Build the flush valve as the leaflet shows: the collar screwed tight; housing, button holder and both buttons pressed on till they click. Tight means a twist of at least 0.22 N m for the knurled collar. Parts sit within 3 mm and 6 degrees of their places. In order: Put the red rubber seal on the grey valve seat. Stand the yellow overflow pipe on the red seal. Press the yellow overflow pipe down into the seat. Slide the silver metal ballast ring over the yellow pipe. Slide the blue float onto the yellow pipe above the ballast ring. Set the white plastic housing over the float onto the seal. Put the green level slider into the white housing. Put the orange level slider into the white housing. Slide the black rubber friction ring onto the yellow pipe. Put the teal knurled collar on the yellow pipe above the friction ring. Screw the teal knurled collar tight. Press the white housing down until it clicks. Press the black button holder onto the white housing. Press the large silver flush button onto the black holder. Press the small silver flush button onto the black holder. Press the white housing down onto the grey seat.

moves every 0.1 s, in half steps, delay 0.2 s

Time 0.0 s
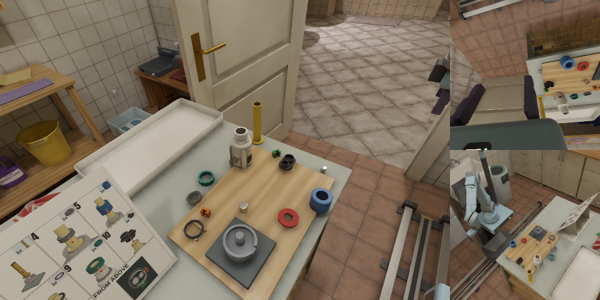C541 R609580365500600500440500420072e618510286

hold
R491504496
R479510491
R462518487
R448522482
R436528477
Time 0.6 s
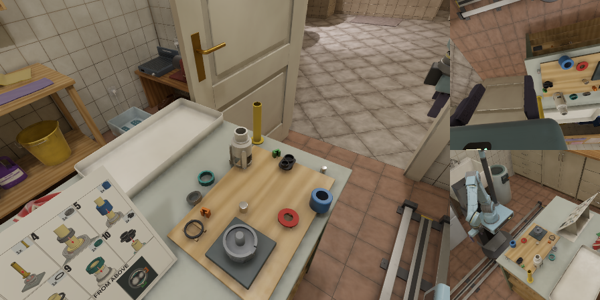C541 R606582364500600500440500420072e617510286

R431534474
R430538475
R427540473
R427538473
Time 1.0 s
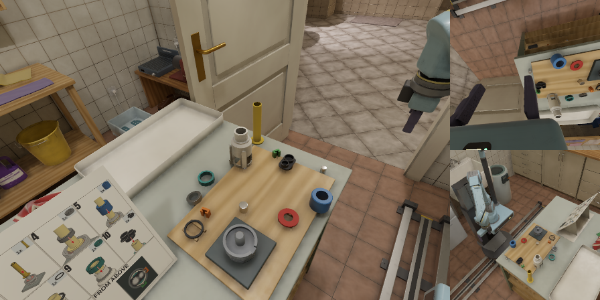C541 R592589358500600500440500420072e615510285

R427538471
R427536471
R427536473
R428540475
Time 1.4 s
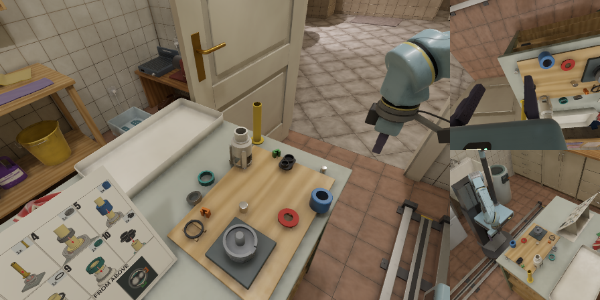C541 R576597352500600500440500420072e611510287

R426540476
R428536475
R427532473
R424532470
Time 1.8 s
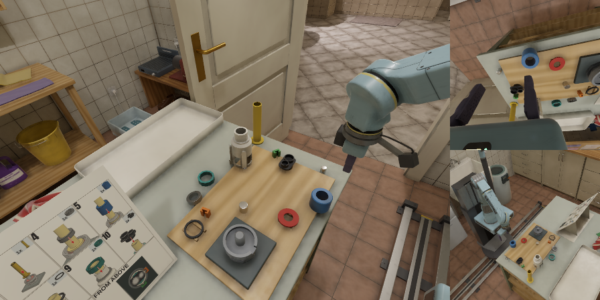C541 R562605347500600500440500420072e605512292

R423530472
R424534470
R430538468
R439546472
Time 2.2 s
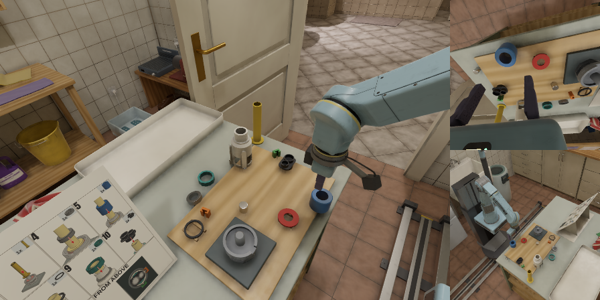C541 R543613340500600500440500420072e597515298

R445556479e457528534
R457558486
R471550491
R478540493
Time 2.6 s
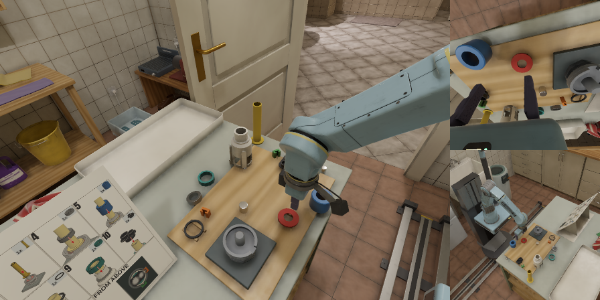C541 R530624335500600500440500420072e587521303

R484530496
R489518497
hold
hold
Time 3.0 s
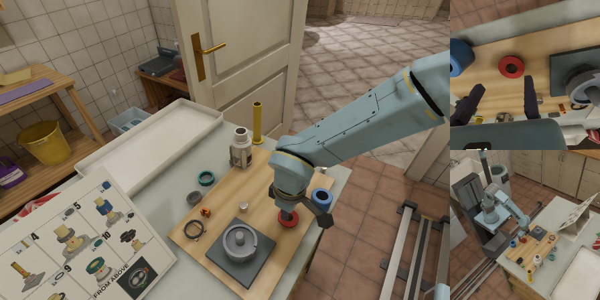C541 R526632333500600500440500420072e580525307

hold
R500506500
R500514502
R500522500
R500528498
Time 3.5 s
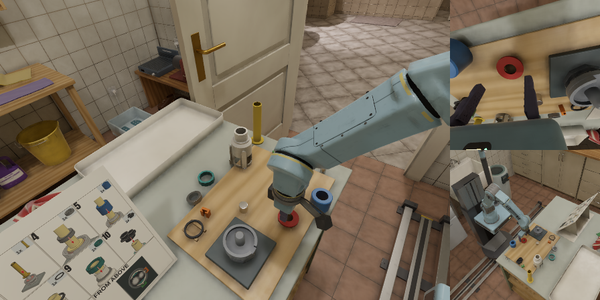C541 R525633333500600500440500420072e579526308

R498530499
R498530500
R499528502
R500524502
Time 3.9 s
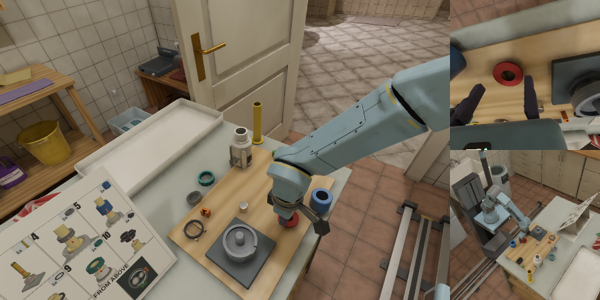C541 R525638333500600500440500420072e577528310

R502516501
R502510501
R502506501
hold
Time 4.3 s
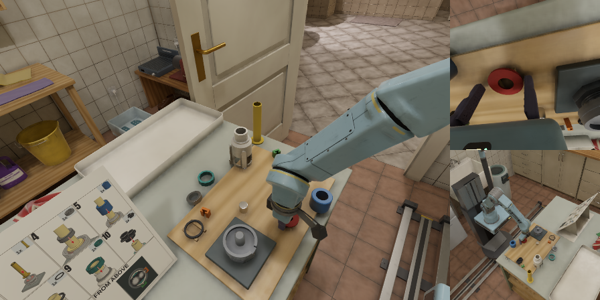C541 R525643334500600500440500420072e574531312

R500500500
hold
R500500500500500500477
hold
hold
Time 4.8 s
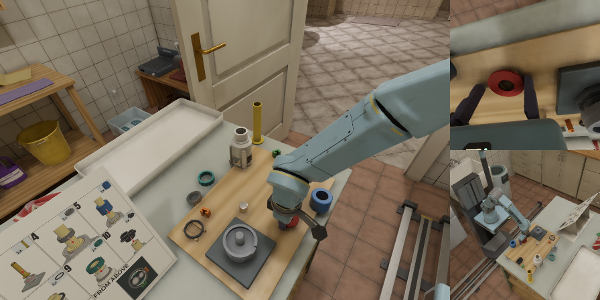C541 R525644334500600500440500420072e574531312

hold
hold
hold
R500500500500500500492
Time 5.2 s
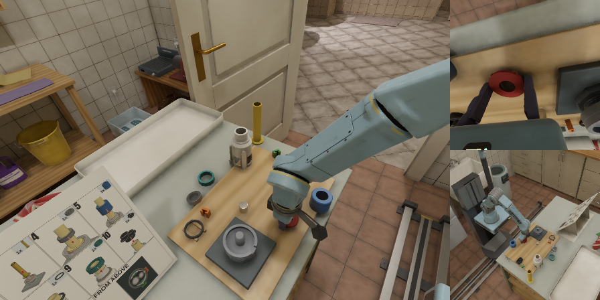C541 R525644334500600500440500420055e574531312

hold
hold
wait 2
R500486500
R502468500
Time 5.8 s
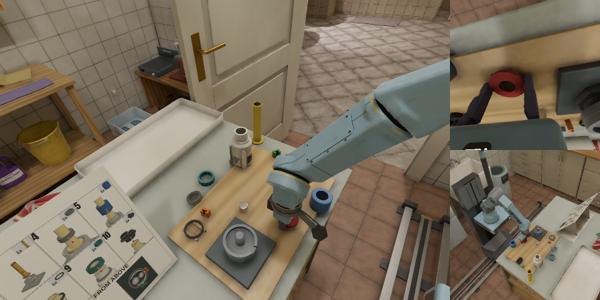C541 R525644334500600500440500420055e574531312

R502450500
R500436502
R499428502
R494426500
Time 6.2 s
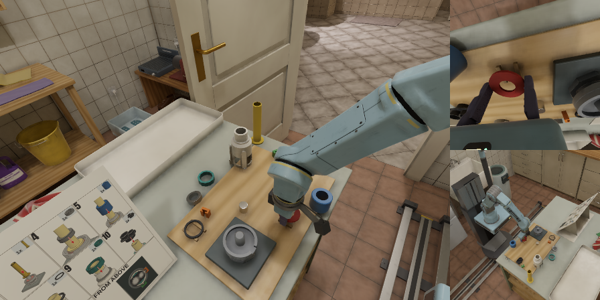C541 R526638334500600500440500420055e577528310

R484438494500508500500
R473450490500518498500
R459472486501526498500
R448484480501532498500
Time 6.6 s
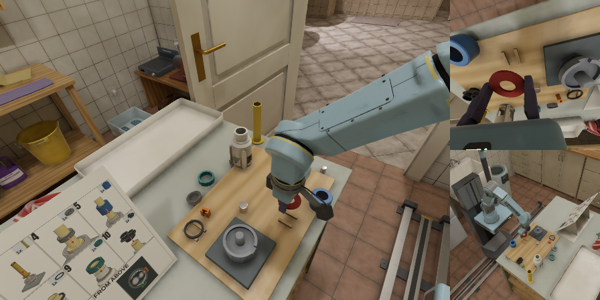C541 R523621333500600500436500423055e582522304

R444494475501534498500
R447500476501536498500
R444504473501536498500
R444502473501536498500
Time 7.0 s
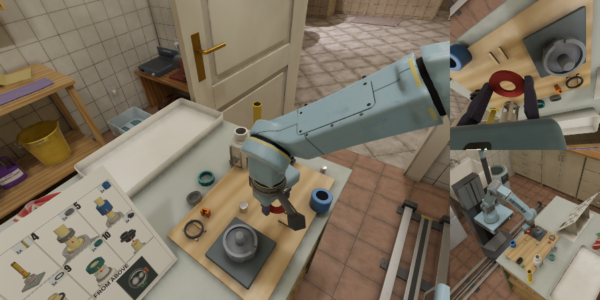C541 R512618329502600501420502440053e576524300

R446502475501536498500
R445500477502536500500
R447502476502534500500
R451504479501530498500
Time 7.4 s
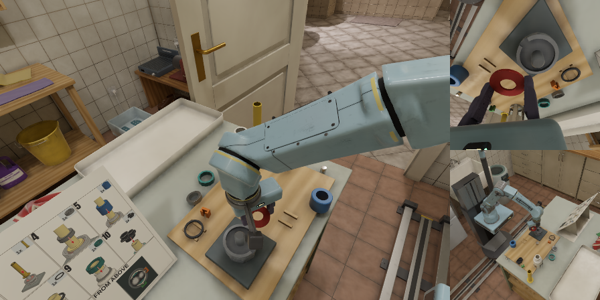C541 R500618323504600501406505465053e566528297

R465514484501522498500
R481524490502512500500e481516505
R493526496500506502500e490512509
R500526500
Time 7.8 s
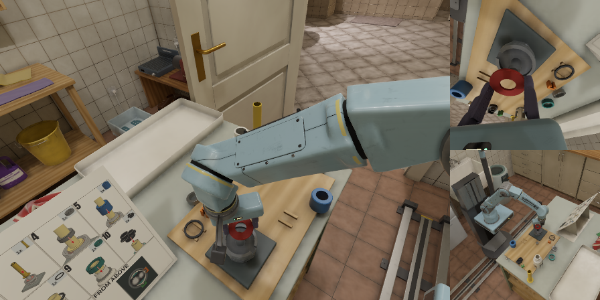C541 R491621319506600502401506484053e558533295

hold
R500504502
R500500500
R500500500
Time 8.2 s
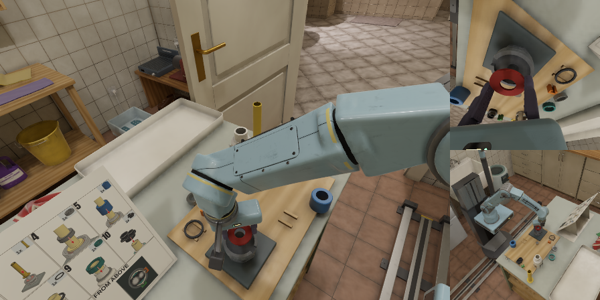C541 R491625319506600502401506486053e556535296

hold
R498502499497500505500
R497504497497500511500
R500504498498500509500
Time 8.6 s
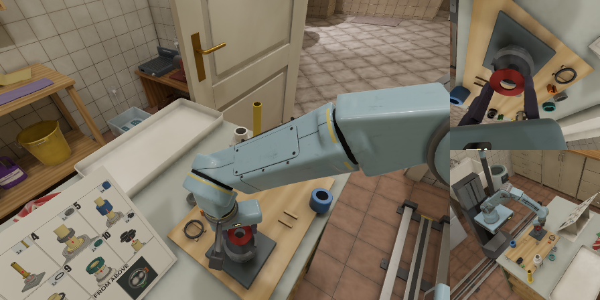C541 R490625319505600501401505486053e556535296

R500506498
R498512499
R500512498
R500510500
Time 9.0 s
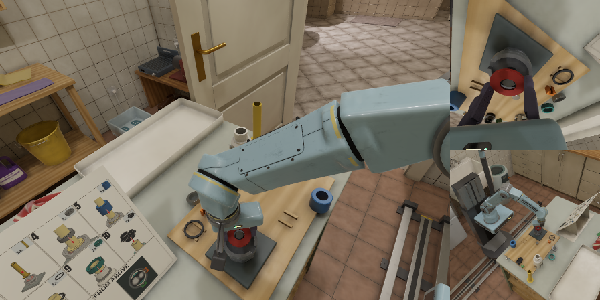C541 R490626318500600500401500486053e558534297

R498512500
R500500500
R500492498
hold
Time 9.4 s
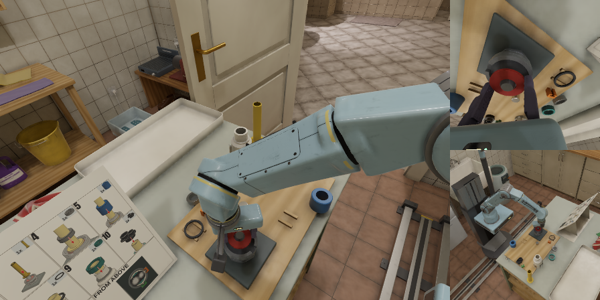C541 R490628318501600500401501486053e556535297

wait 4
R498500500
R499502502
R499506502
R500508502
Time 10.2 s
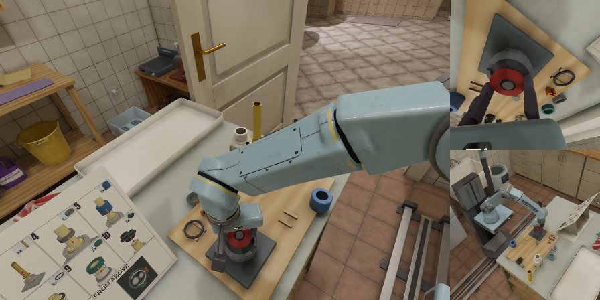C541 R490627318501600500401501486053e557534297

R500510500
R498510500
R500510500
R500510500
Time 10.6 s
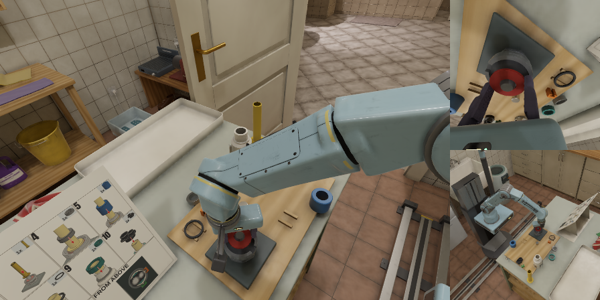C541 R490628318500600500401500486053e556535297

hold
hold
hold
R500500500500500500515
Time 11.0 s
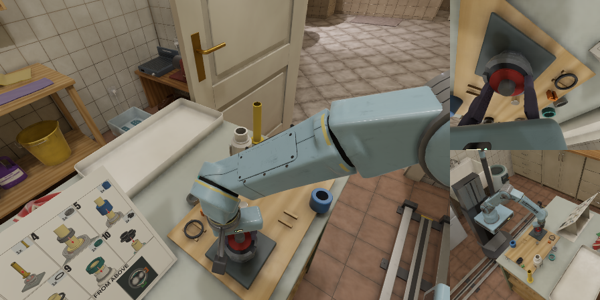C541 R490630318500600500401500486053e556536298

R500500500500500500509
hold
hold
hold
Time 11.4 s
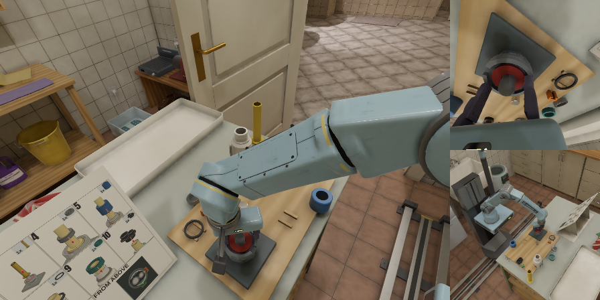C541 R490630318500600500401500486062e556536298

hold
hold
R498500500
hold
R496500499
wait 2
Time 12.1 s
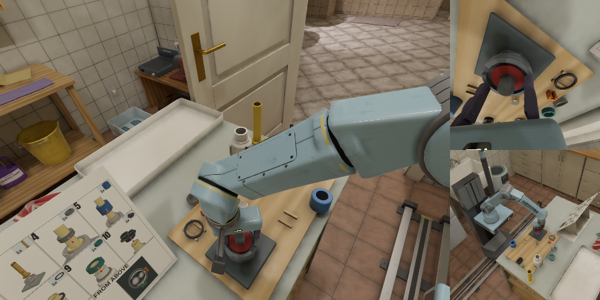C541 R490630318500600500401500486063e556536298

hold
R500498500
R500486500e500486502
R500470500e500468502
R500456502e500456500
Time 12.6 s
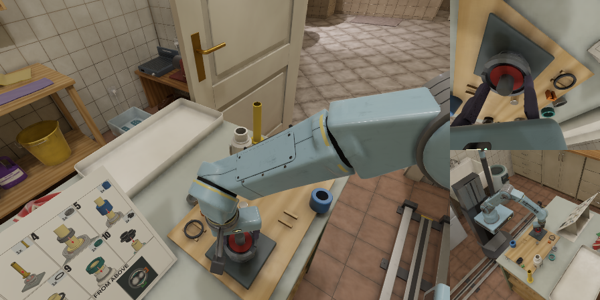C541 R489630318500600500401500486062e555536298

R500450500e501454498
R500448500e503454497
R500452500e502456500
R500462500e500460502
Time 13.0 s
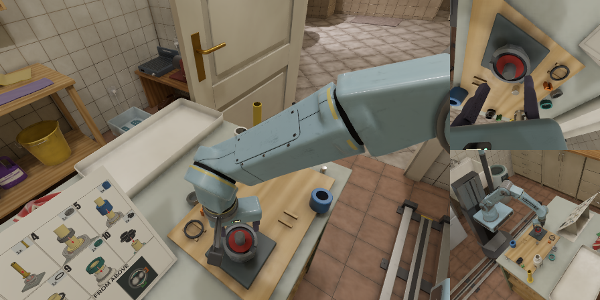C541 R489620318500600500401500486062e556528298

R500462500e500460500
R500462500e500462500
R500472500e497464503
R500488500e497478503
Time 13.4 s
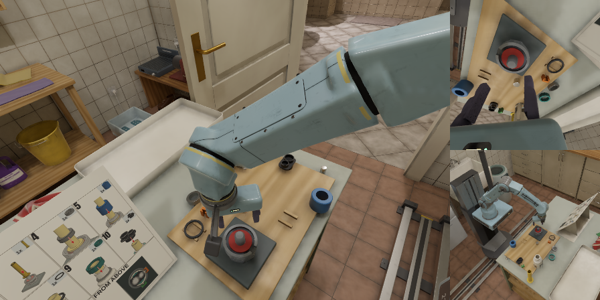C541 R489610318500600500401500486063e556518297

hold
hold
hold
hold
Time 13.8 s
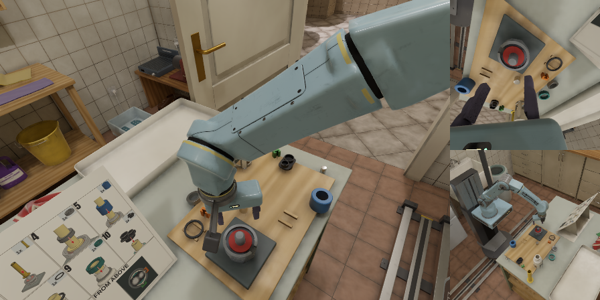C541 R489608318501600500401500486063e555514298

R502496508498506500484
R508494516497512503500
R516492529495520503500
R520492536495526503500
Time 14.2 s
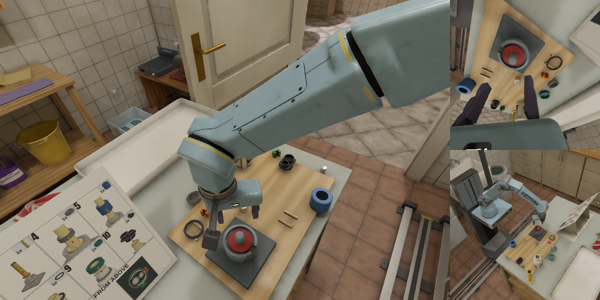C541 R490607319500600499401500489056e556514298

R519488543493530504500
R521484542491532504500
R522482546491534504500
R524484547491534504500
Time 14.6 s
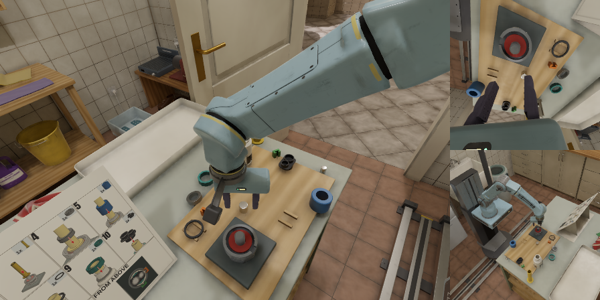C541 R493606326497600495400497506047e559512302

R526486547491534504500
R528488545491534504500
R525490543493534504500
R526490545493534504500
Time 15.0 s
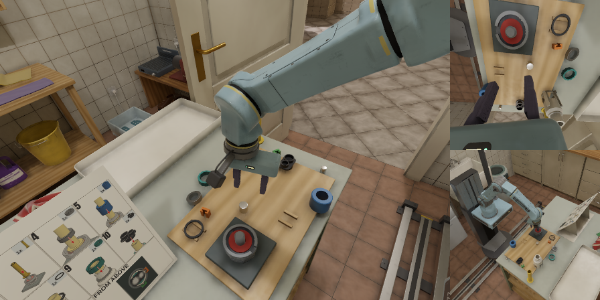C541 R499602338491599489406495535047e564511306

R524488545491532504500
R522486546491532504500
R520486546493534504500
R521488548493534504500
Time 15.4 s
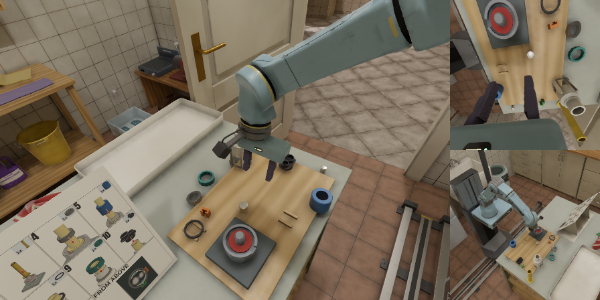C541 R505599348485598486419496558047e569510310

R523486550491534504500
R520486546491534504500
R523488550491534504500
R524490554493534506500
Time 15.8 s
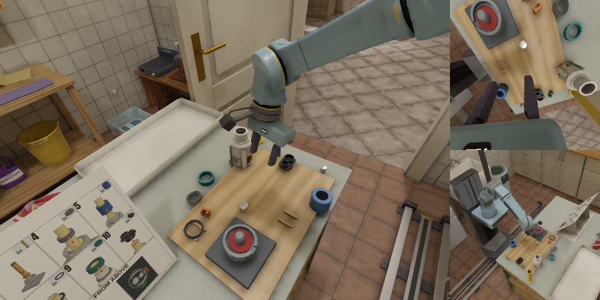C541 R509596358478596485436498577046e572511314

R523494556496534509500
R521496557499534511500
R522498561499532513500
R520498563502532514500e525506525
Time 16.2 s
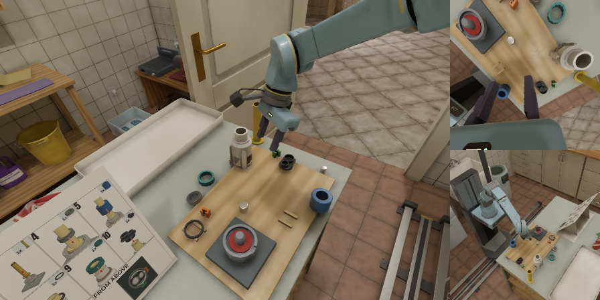C541 R514594370469594487459499591047e575512318

R521500567502532514500
R521504567501532512500
R521506565499534513500
R521502565502534514500
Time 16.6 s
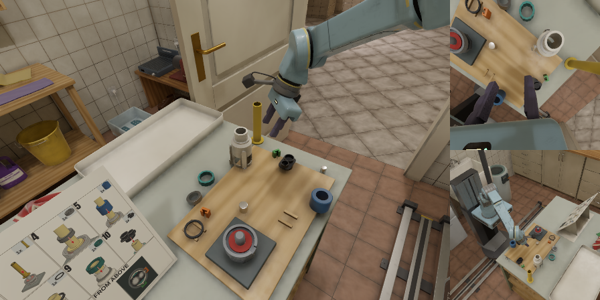C541 R518594382459591495479496598047e580513323

R521500567502532514500
R521502567501532512500
R521502565501534512500
R522500562502534514500
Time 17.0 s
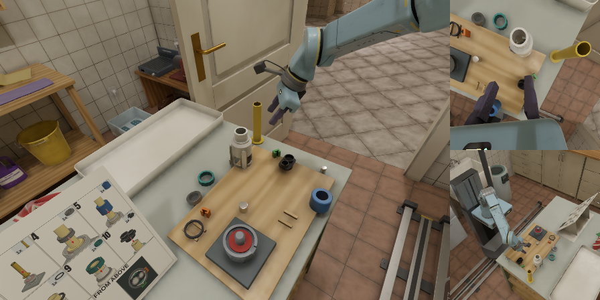C541 R523595399450586508508495600047e583516328

R525500566502534514500
R523502566501532512500
R520502563499532513500
R516506562501532512500
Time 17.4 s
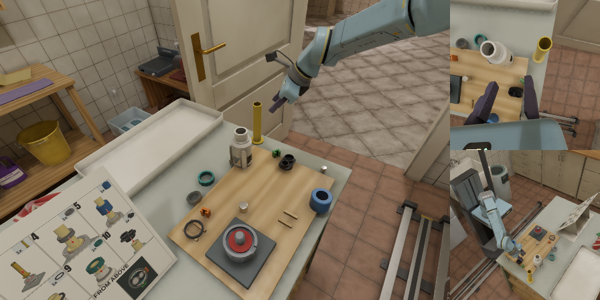C541 R528595413446581522533497594046e585520332

R501520551502522510500
R481534538501512506500
R472540528500506502500
R472538520
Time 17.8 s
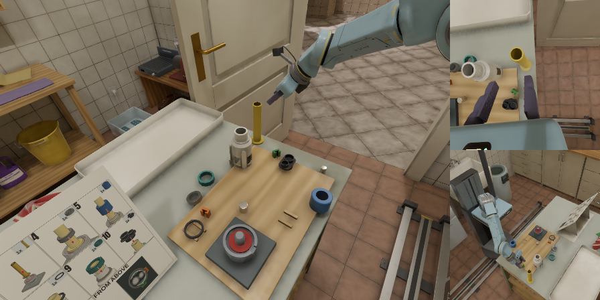C541 R530598425445577533551500586046e585526337

R477532514
R484524510
hold
R498502500
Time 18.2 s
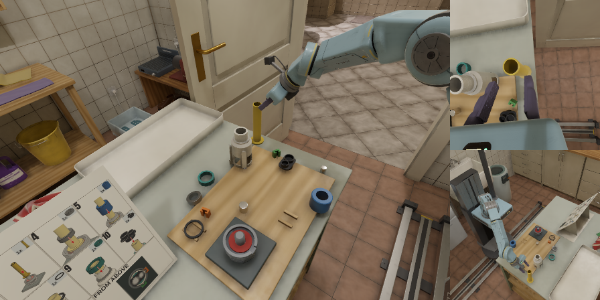C541 R524606429445577534553500585046e580534342

hold
hold
R494506501
R491514504
R485522508
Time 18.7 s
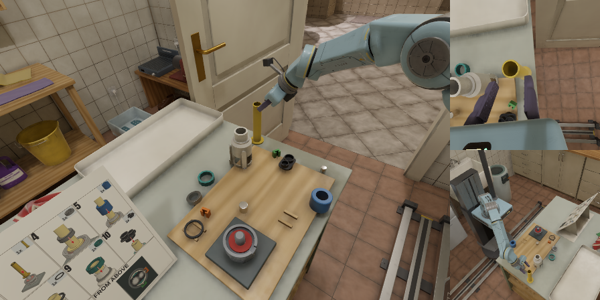C541 R524607429445576534553500585047e579536342

R482524511
R480526511
R480526511
R484524508
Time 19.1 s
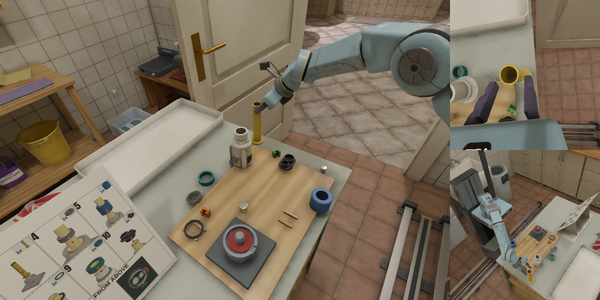C541 R521610431445576534552500585046e577540344

R485520506
R488514503
R490510501
hold
